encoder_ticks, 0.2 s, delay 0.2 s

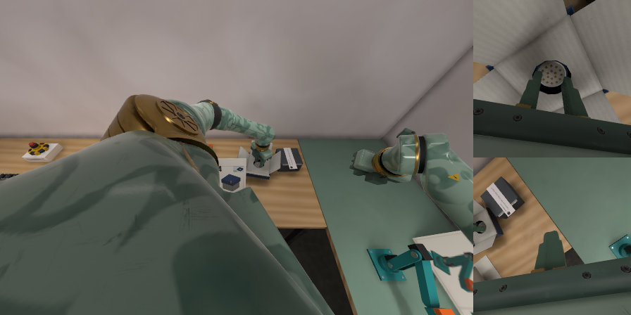R joints 76 -6 -82 65 -146 82 11, 529 139 1113, 36 28 -89, 61 -79 0, 0. L joints 41 55 -72 64 93 -66 -147, 404 471 850, 0 0 -100, 11 -99 0, 31. Torso joints 495. Base. Head 63 51. Camera 60 68 1527, 29 56 -78, 89 -46 0
2914,1979,1119,2788,382,2981,2169,0,2518,2671,1230,2771,3105,1296,379,31,495,0,0,2048,2762,2627

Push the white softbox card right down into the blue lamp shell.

2913,1979,1119,2787,382,2980,2169,0,2535,2678,1204,2781,3113,1303,384,71,495,0,0,2048,2762,2627
